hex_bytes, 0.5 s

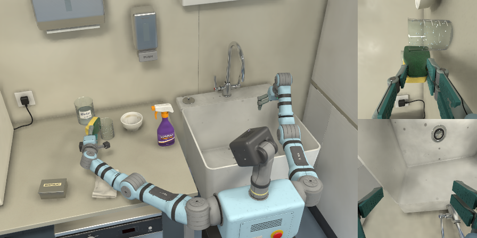R 434 1115 1580, -2 90 43, -100 0 -4, 120. L -427 1149 1434, -13 15 98, 3 99 -15, 36. Camera 2077, -1 60 80, 100 2 0

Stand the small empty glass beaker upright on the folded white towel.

8008008008008008000007C481078D80083980BB51
